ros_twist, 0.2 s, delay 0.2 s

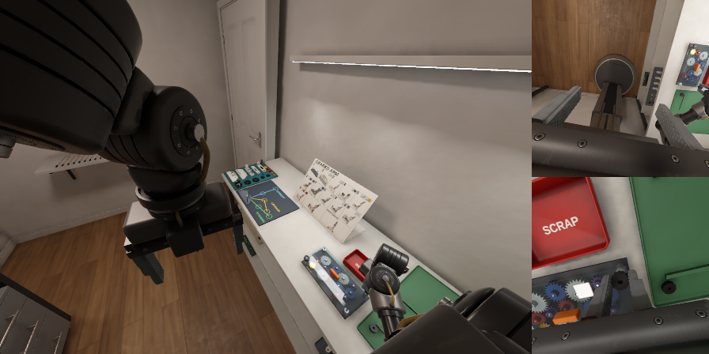R 268 -517 63, 0 0 -100, -99 -11 0, 25. L 316 -1 537, 0 0 -100, 0 -100 0, 110. Base. Head -23 34. Camera 132 -34 799, 76 -32 -57, -39 -92 0

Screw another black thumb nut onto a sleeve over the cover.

right_twist: {linear: {x: -0.001, y: 0.004, z: -0.005}, angular: {x: 0.00, y: 0.00, z: 0.00}}
right_gripper: {position: 0.000}
left_twist: {linear: {x: 0.000, y: 0.000, z: 0.000}, angular: {x: 0.00, y: 0.00, z: 0.00}}
left_gripper: {position: 0.110}
cmd_vel: {linear: {x: 0.000, y: 0.000}, angular: {z: 0.00}}
head: {pan: 0.00, tilt: 0.00}
